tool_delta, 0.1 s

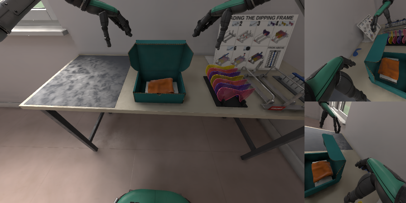R 217 153 476, -24 97 -2, -60 -13 79, 96, tips 15 -9 124, 21 102 125, 4 105 125, -13 105 122, -28 101 104. L -139 152 498, 23 97 -5, -68 13 -72, 96, tips 15 9 124, 21 -99 126, 4 -105 126, -12 -105 121, -28 -103 103. Base. Head 3 34. Camera 391, -1 74 67, 100 1 0

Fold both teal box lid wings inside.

R500512508501501500476t500514500i500487500m500488500r500488500l500490505 L497491510499501499478t500486500i500507500m500511500r500513500l501507504 B500500500 E501500
